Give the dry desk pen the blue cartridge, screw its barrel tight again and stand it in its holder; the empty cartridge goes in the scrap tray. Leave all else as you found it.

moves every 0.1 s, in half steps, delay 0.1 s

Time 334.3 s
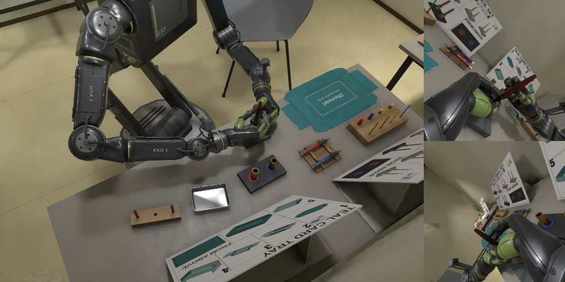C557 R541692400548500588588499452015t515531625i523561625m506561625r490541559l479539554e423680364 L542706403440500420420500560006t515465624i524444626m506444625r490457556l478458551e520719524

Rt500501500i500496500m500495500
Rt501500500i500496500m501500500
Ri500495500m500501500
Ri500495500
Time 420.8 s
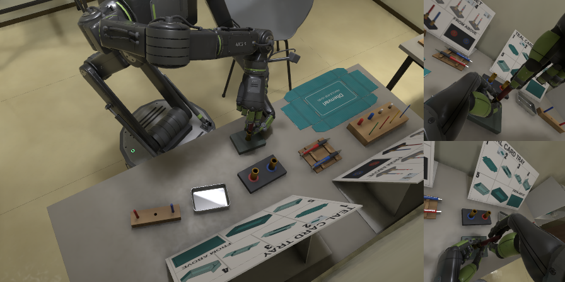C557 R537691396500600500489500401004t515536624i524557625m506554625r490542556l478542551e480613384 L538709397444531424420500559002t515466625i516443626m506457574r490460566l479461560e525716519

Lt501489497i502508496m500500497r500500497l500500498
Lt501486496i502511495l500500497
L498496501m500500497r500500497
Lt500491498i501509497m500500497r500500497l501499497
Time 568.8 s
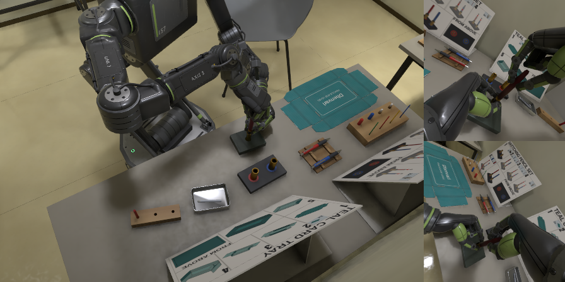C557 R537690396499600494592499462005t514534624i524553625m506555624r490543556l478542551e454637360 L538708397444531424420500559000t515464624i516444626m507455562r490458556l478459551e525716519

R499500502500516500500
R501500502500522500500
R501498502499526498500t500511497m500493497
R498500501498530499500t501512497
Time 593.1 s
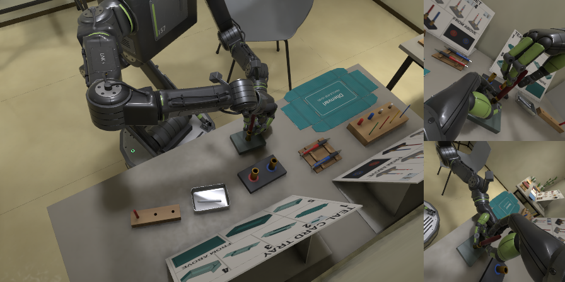C557 R537690395499600500564501577025t515526624i524566626m506567626r490540566l479539559e450633359 L537708397444531424420500559006t515468624i516437625m506457574r490460566l479461560e525716519

R499498502500418500500
R499500502500418500500e569516531
R499498502499418498500
R499498502498416501500
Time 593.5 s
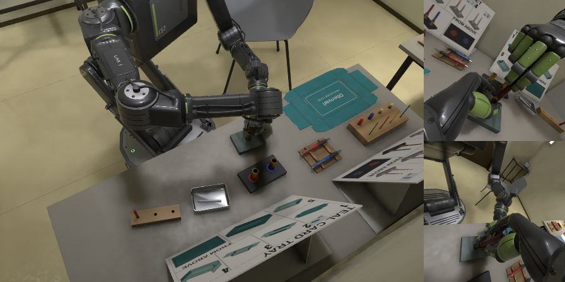C557 R536690395500600500506500600025t515526624i524566626m506567626r490540566l479539559e463638364 L537709397444531424420500559006t515468624i516437625m506457574r490460566l479461560e525716519

R499498502498416501500e574500550
R499498502498418501500 Le500498500
R498498501498420501500
R498498501498436501500
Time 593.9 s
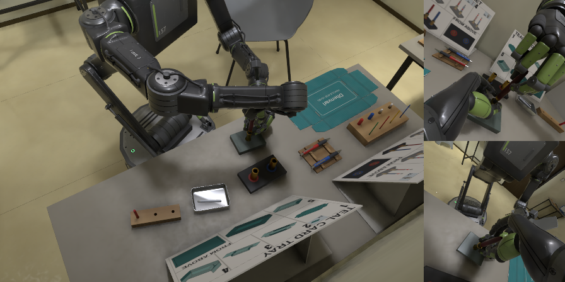C557 R536690396500600501446499584025t515526624i524566626m506567626r490540566l479539559e478639374 L538708397444531424420500559006t515468624i516437625m506457574r490460566l479461560e525717519

R498500501498454501500
R498498501498474499500
hold
hold
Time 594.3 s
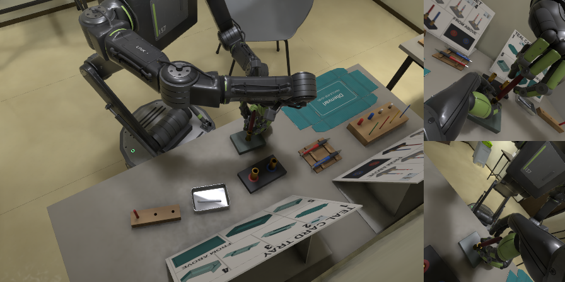C557 R536690396500600500424500565025t515526624i524566626m506567626r490540566l479539559e485639380 L538708397444531424420500559006t515468624i516437625m506457574r490460566l479461560e525716519

R498498501t500505500i500494500m500494500 Lt500495500i500505500
hold
Ri500494500m500494500 Li501505500
Rt500504500i500494500m500494500 Lt500496500i501506500
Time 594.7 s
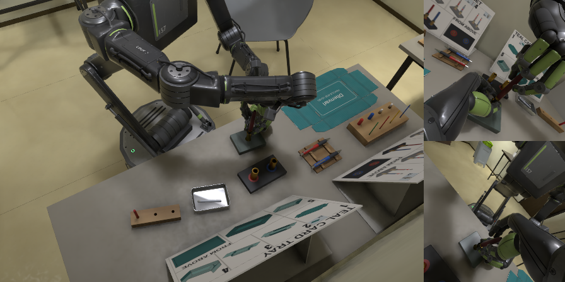C557 R536690395500600500424500565016t515530624i524561626m506562626r490540566l479539559e485639380 L538708397444531424420500559001t515465624i516441626m506457574r490460566l479461560e525716519

Rt500504500i500494500m500494500 Lt500496499i501505499r500500499l500500499
Rt500504500i500494499m500494499 Lt501492497i501509497m500500498r500500497l500499498
Rt500504500i500493499m500494499 Lt501488495i502512494m500500497l501500497
Rt500502499i499498499m500499499 Li502511495m500500497r500500497l501500497
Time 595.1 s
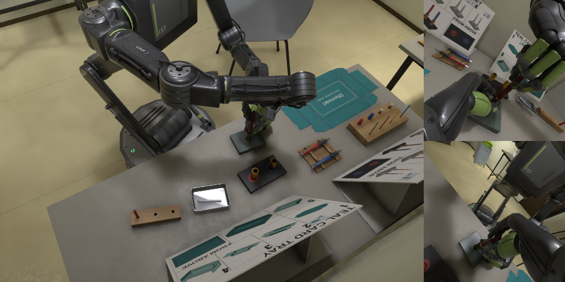C557 R536690395500600500424500565007t515533625i524555626m506556626r490540566l479539559e485639380 L537708397444531424420500559000t515464624i516443626m506456573r490459564l479461558e525716519

Rt500507498i499498499m500498499r500500499l500500499 Lt501487496i502513495m500500497r500500497l501500497
Rt501512496i498497498m500496497r500500497l500500497 Lm500500497r500500497
Rt501513496i499495498m500494497 Lm500500497r500500497l500500498
Ri499494498r500500497 Li502513496m500500497r500500497l500500498
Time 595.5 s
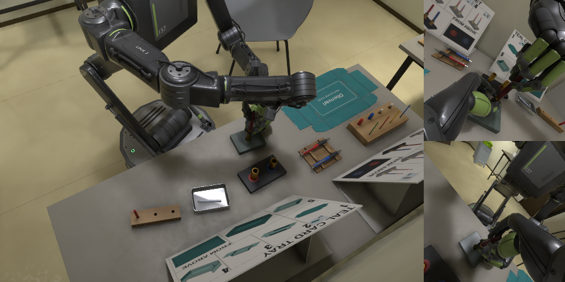C557 R536690395500600500424500565005t515535624i524555625m506556625r490540564l479539558e485639380 L537708397444531424420500560000t515463624i516443625m506456569r490460561l480461555e525716519

Rr500500497l501501498
Rl501501498 Lm500500497r500499497l500499498
Rr500500497l500501498
Lm500500497
Rr500501497l500500498
Lm500499498r499499499l500499499
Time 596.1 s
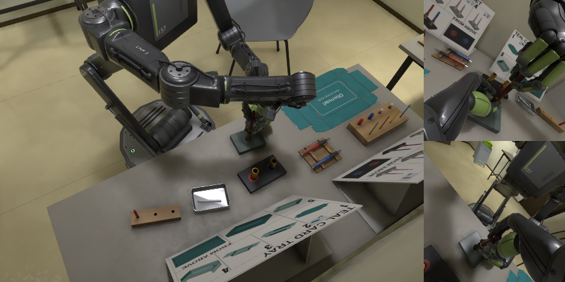C557 R536690395500600500424500565004t515535624i524554625m506556625r490540559l479541554e485639380 L537708397444531424420500559000t515463624i516443626m506456564r490459557l479460552e525716519

Rr500501498l500501498
R498498501500502500500
R498498501500514500500
R498498501500528500500t502511496r500501499l500501499
R498498501500542500500
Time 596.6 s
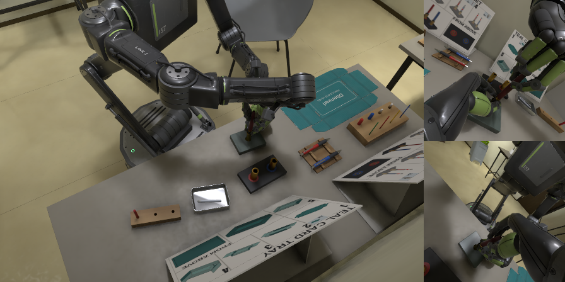C557 R536690395500600500429500570004t515535624i524554625m506556625r490541557l478542552e484639379 L537708397444531424420500559000t515463624i516443626m506455563r490458556l478459551e525716519

R499498502500554500500e467498470
R501496502500562500500r499501499
R500496500500562500500
R498498501500562500500
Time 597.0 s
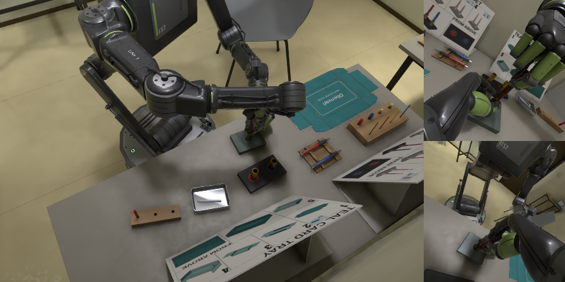C557 R537690395500600500464500593004t516535624i524554625m506556625r490542556l478542551e477639373 L537708397444531424420500560000t515463624i516443626m506455563r490458556l478459551e525715519

R498498501499562498500e447494467
R500498500499562498500 Le502504499
R498496501500560500500
R500496500500562500500
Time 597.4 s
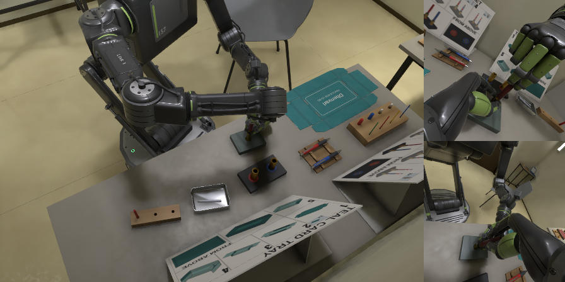C557 R537690395500600500510501599004t516535624i524554625m506556625r490543556l478542551e466638365 L537708397444531424420500559000t516463624i516443626m506455563r490458556l478459551e525717519

R498502501500562500500
R499496502499562498500
R499496502499562498500
R499498502499560498500
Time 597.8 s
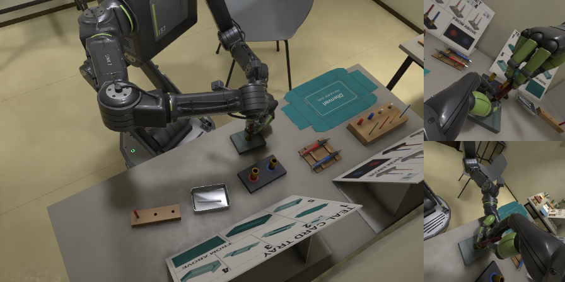C557 R536690395499600500555501584004t516535624i524554625m506556625r490543556l478542551e455635360 L537708397444531424420500560000t516463624i516443626m506455563r490458556l478459551e525716519

R499498502500560500500
R499496502500562500500e475454500
R499496502500562500500t501510497
R501498502500562500500t501511497 Lt502488496r500499499l500499500
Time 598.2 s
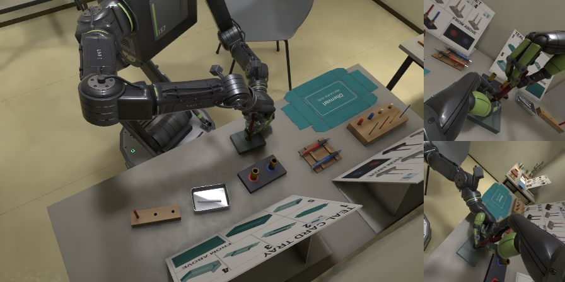C557 R536690395500600500587500550004t516535624i524554625m506556625r490543556l478542551e447628359 L537708397444531424420500560000t516463624i516443626m506455563r490458556l478459551e525716519

R501498502500562500500
R501498502500562500500
R501498502500562500500e517462518
R499496502500562500500
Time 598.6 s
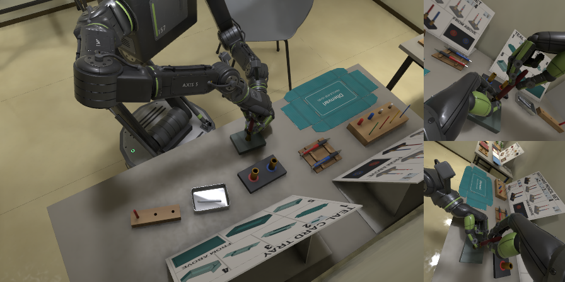C557 R536690395500600500600500506004t516536624i524554625m506556625r490543556l478542551e447618362 L537709397444531424420500560000t516463624i516443626m506455563r490457556l478458551e525716519

R501496502500562500500t501510497
R501498502500564500500t501509498i499496499
R501498502500564500500t501510497e544486523
R499498504498562501500t501509497m500495498
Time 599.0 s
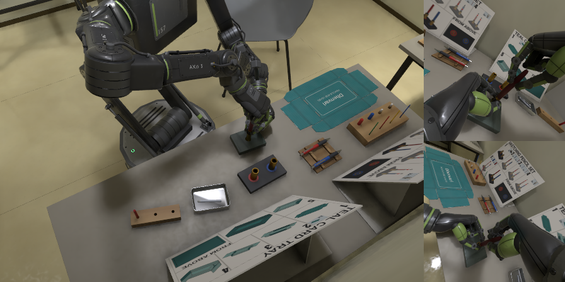C557 R537690395500600501591500459004t516535624i524554625m506556625r490543556l478542551e453614365 L537709397444531424420500559000t516463624i516443626m506455563r490457556l478458551e525716519

R499498504498562501500i498495498
R501498502500562500500t501510497m499494498e550490532
R501498502500562500500
R499498502500562500500t501508498i499496499m499495498
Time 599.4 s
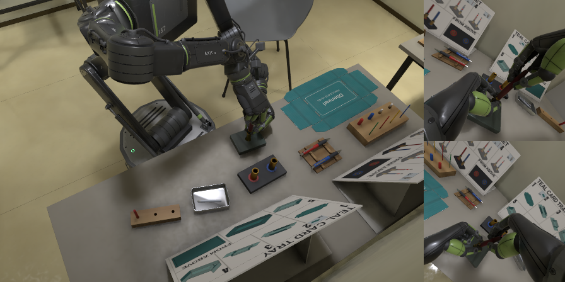C557 R537690395500600500562500422004t516535624i524554625m506556626r490543556l478542551e463611371 L537709397444531424420500559000t516463624i516443626m506455563r490457556l478458551e525716519

R499500502500560500500m500496498
R498502501501560502500e546502533
R498500501501562502500t501509497
R499500502500562500500t501510497m500495498
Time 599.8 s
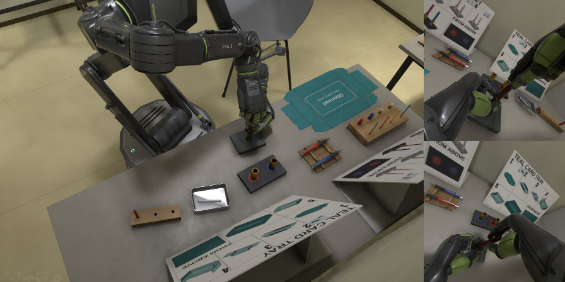C557 R537690395500600501520501402005t516535624i524554626m506555625r490543556l478542551e473611378 L537708397444531424420500560000t516463624i516443626m506455563r490457556l478458551e525716519

R499500502500560500500t501509497m500496498
R499500502498560501500t501510497i499495498m500495498
R499500502501560502500t501511496e533514528
R501500502501562502500m500494497
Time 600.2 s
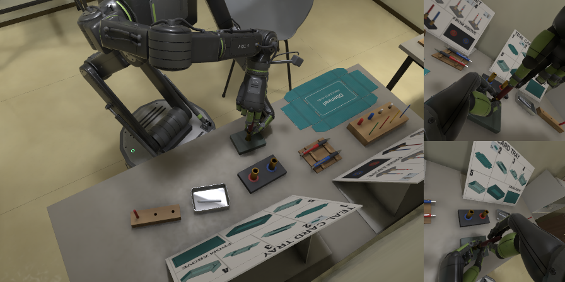C557 R537691396500600500473500404004t516535624i524554626m506555626r490543556l478542551e481614384 L537709397444531424420500560000t516463624i516443626m506455563r490457556l478458551e525716519

R500500500500560500500
R498500501500548500500
R498500501500534500500
R498500501500516500500
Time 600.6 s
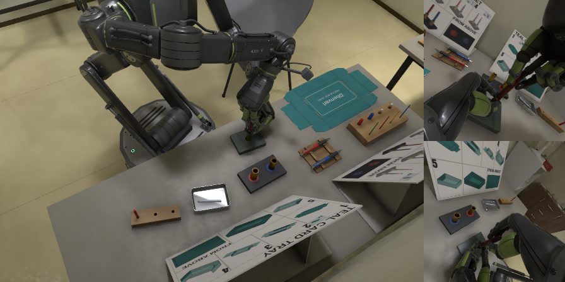C557 R537691396500600500437500422004t516535624i524554625m506555625r490543556l478542551e487618388 L537709397444531424420500559000t516463624i516443626m506455563r490457556l478458551e525716519

hold
hold
Rt501509497i499496498m500496498 Lt502491497i501510496
Rt500503499i500499499m500499499 Lt500497499i500503499
Rt500499500i500501500m500501500 Lt500501500i500499500
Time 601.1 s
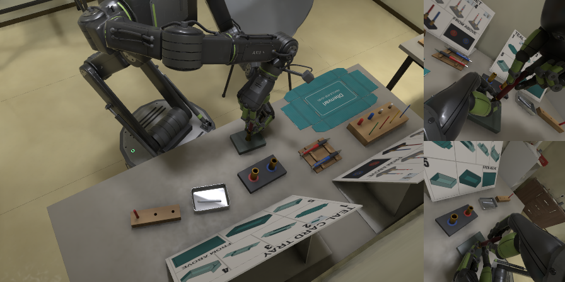C557 R537691396500600500434500425004t516535624i524554625m506555625r490543556l478542551e487619389 L537709397444531424420500559000t516463624i516443626m506455563r490457556l478458551e525716519

Rt500497500i500503500m500503500 Lt500503500i500497500
Rt500495500i500505500m500505500 Lt500504500i500496500
Rt500490500i500514500m500512500r500500503l501498503
Rt500493500i499511500m500510500r500499504l500499503 Li500497500m500500502r500501502l500501501
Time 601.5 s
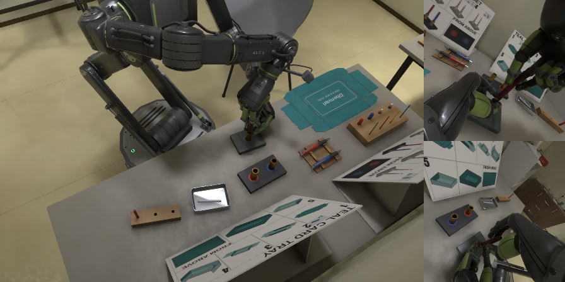C557 R537691396500600500434500425013t515531624i524558625m507560625r490543556l478542551e487619389 L538708397444531424420500559005t515467624i516439626m506455563r490457556l478458551e525716519

Rt500498500i499507500m500506500r500498507l500499504 Lm500502504r500501504l501502503
R498496501499498498500m500501500r500500504l500499502 Li499499500m500501507l501502506
R498496501499484498500i500499500r500501504l501498504 Lt500501500i499500500m500500505r500501506l500501504
R498498501500464500500m500499500r500500502 Lm500500503
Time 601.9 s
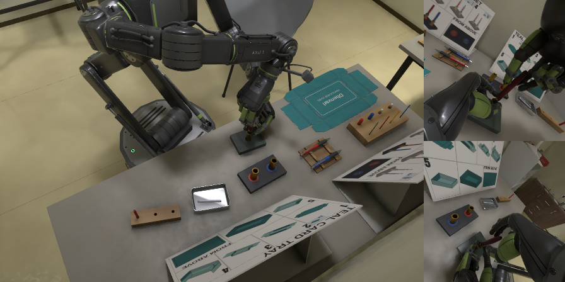C557 R537691396500600500436500423026t515527624i524567625m507568625r490541562l478540555e487619388 L538708397444531424420500559006t515468624i516437626m506457568r490458560l479460555e525716519

R498498501500442500500r500500502l501499503e480478489 Lm500500502r500500503l500500502
R498496501500426500500r500499501 Lm500500502r500500502
R498496501500420500500r500499501l500500501 Lm500500502r500500502
R498496501500418500500l500500501 Lm500500502l500500501
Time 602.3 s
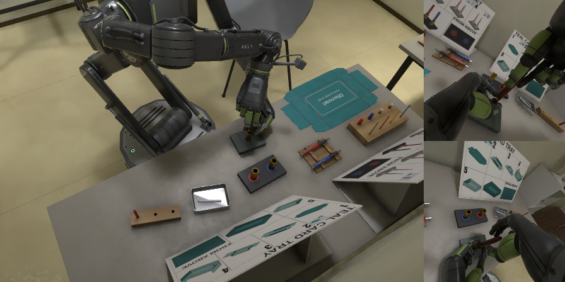C557 R537691396500600500478500402024t515527624i524566625m507567625r490541565l479539559e483615385 L538708397444531424420500559007t515469624i515437626m506456571r490459564l478460558e525716519

R498498501500420500500r500499501e453482465 Lm500500502r500500501l500500501
R498498501500420500500 Lm500500502r500501501
R498498501500418500500
R498498501502418499500e436500455
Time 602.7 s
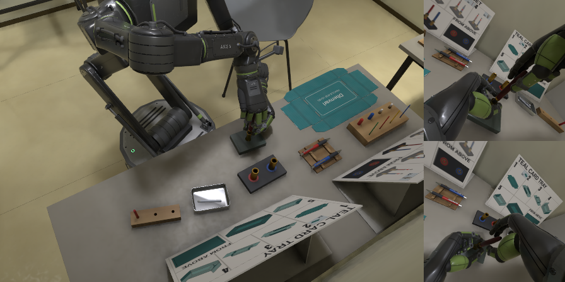C557 R537691396499600500540500408024t515527624i524566625m507567625r490540566l479539560e473611378 L538708397444531424420500559007t515469624i515437626m507457573r490460566l478460559e525716519

R498496501501418498500 Ll501501501
R496496501499418498500e433510460
R496498501500420500500
R498498499502420499500e445514471
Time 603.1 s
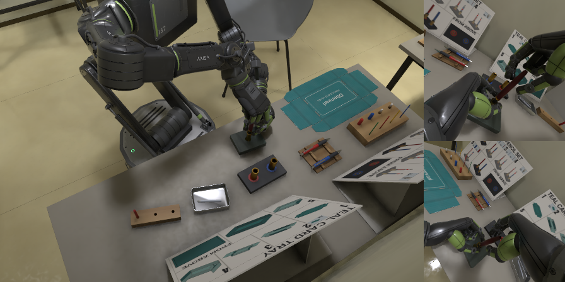C557 R536690396499600500586500450024t515527624i524566625m507567625r490540566l479539560e458612368 L537709397444531424420500559007t515469624i515437626m507457574r490460566l479461560e525716519

R499500498502424499500
R500498500500430500500
R500498500500434500500
R500496500502438499500
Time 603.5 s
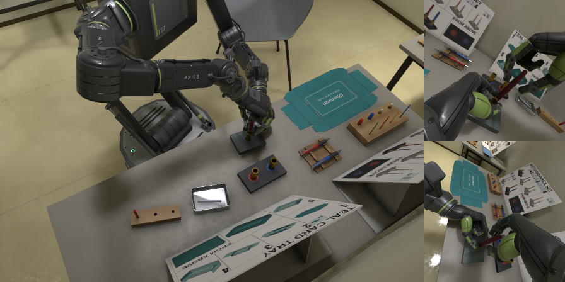C557 R536691396499600500600501504024t515527624i524566625m507567625r490540566l479539560e449615363 L537708397444531424420500559007t515469624i515437626m507457574r490460566l479461560e525716519

R500498500502438499500
R500498500499436498500
R498498501499432498500
R498498501500428500500
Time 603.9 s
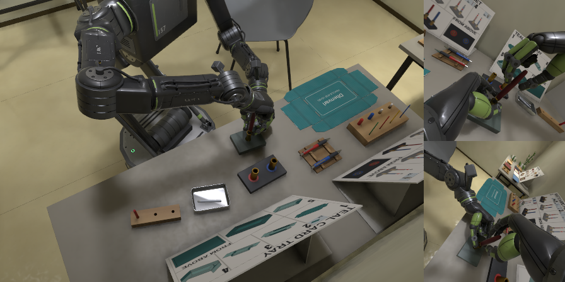C557 R537690395500600500587500550024t515527624i524566625m507567625r490540566l479539560e447624360 L537708397444531424420500559007t515469624i515437626m507457574r490460566l479461560e525716519

R499498502500422500500
R501498504500418500500
R501498504498416501500e563526520
R499498504498416499500 Le500502500
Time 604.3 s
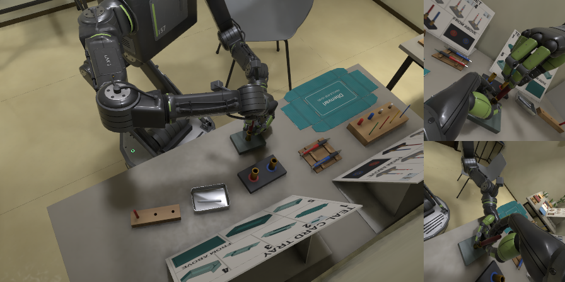C557 R536690395499600500544500590024t515527624i524566625m507567625r490540566l479539560e454636360 L537708397444531424420500559007t515469624i515437626m507457574r490460566l479461560e525716519

R499498502500418500500e571510535
R496502501501418502500 Le501508498
R501494502498418499500
R499500502498418501500e570500552
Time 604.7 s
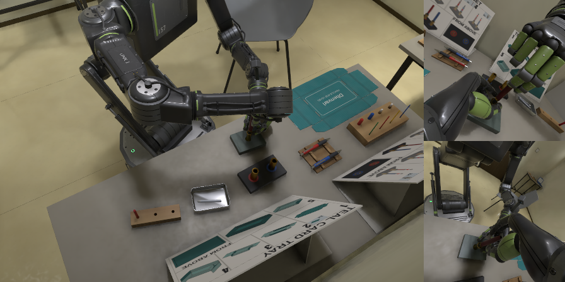C557 R536690395500600501482499598024t515527624i524566625m507567625r490540566l479539560e469639367 L537709397444531424420500559007t515469624i515437626m507457574r490460566l479461560e525716519

R500496500498418501500
R498498501498426501500
R498498501498442501500
R498498501498464499500
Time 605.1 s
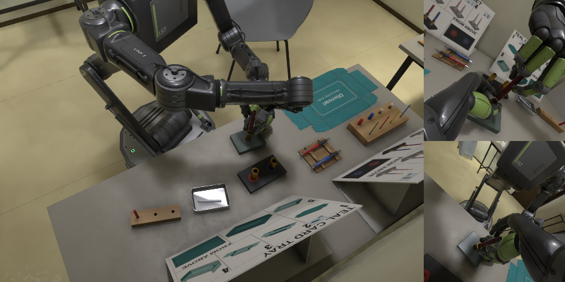C557 R536690396500600501431499573024t515527624i524566625m507567625r490540566l479539560e482639377 L538708397444531424420500559007t515469624i515437626m507457574r490460566l479461560e525717519

hold
R498498501498498501500
R498498499498500501500
hold
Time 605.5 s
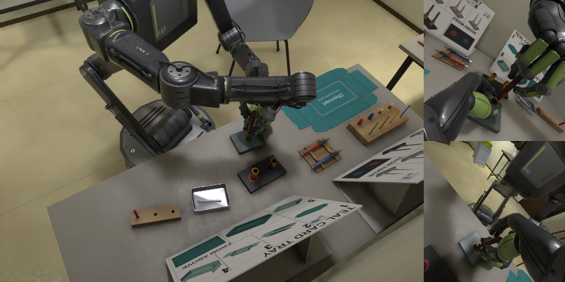C557 R536690395500600500424500565024t515527624i524566625m507567625r490540566l479539560e485639380 L537708397444531424420500559007t515469624i515437626m507457574r490460566l479461560e525717519

Rt500504500i500496500m500495500 Lt500496500i501506500
hold
Ri500496500m500495500 Lt500496500i501507500
Rt499503500i500496500m500495500 Lt500496500i501507499
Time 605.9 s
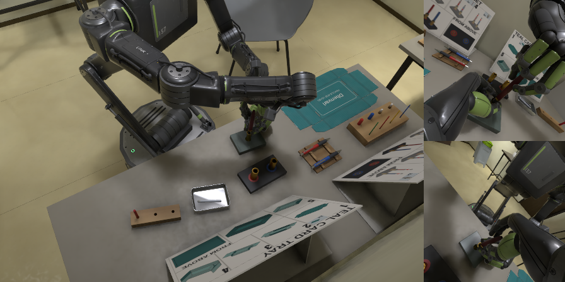C557 R536690395500600500424500565017t516530624i524563625m507562625r490540566l479539560e485639380 L538708397444531424420500559002t515466624i516442626m507457574r490460566l479461560e525717519

Rt499503500i500496500m500495500 Lt500498499i501505498
Rt500503500i500495500m500495500 Lt500493498i501509497m500500499r500499498l500500499
R499498502t500503500i500495500m499500500 Lt501489496i502513495m500500497r500500497l500500497
Rt500504500i500495500m500501500 Lt501488496i502514495r500500497l501500497
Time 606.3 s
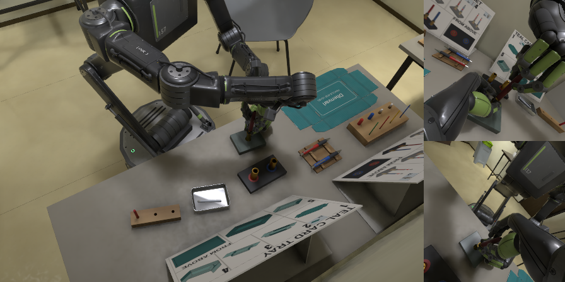C557 R536690395500600500424500565010t515533624i524558625m507558626r490540566l479539560e485639380 L538708397444531424420500559000t515464624i516443626m507457573r490460565l479461559e525717519

Rt500499500i500495500 Lt501488496i502515495m500500497r500500497
Ri500495500 Lm500500497r500500497l501499497
Rt500503499i499499499m500497499 Lm500500497r500500497
Rt501510498i499498498m499495498r500501498l500501498 Lm500500497r500500497l500500498
